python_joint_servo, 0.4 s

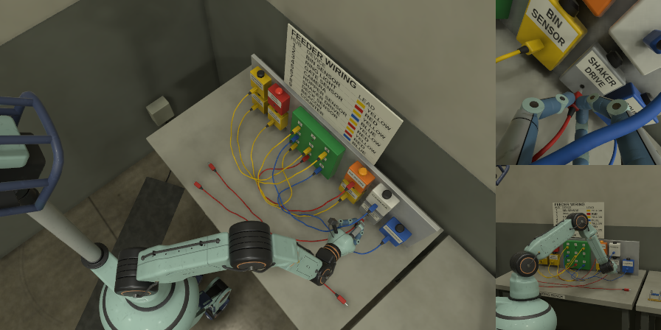R joints 48 50 99 -51 -56 101, 547 -417 69, 93 -11 -34, -4 -97 23, 5, tips 0 -14 146, 5 2 142, -7 10 145. Torso joints 280. Base. Camera 96 -373 1343, 28 28 -92, 63 -78 -5
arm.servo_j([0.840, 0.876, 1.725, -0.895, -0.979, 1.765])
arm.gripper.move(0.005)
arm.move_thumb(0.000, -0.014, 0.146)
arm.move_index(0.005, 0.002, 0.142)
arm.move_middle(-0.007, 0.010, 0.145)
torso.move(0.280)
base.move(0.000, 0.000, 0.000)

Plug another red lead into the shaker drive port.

arm.servo_j([0.817, 0.889, 1.692, -0.857, -0.958, 1.765])
arm.gripper.move(0.000)
arm.move_thumb(0.000, -0.001, 0.140)
arm.move_index(-0.001, 0.000, 0.138)
arm.move_middle(0.004, -0.004, 0.137)
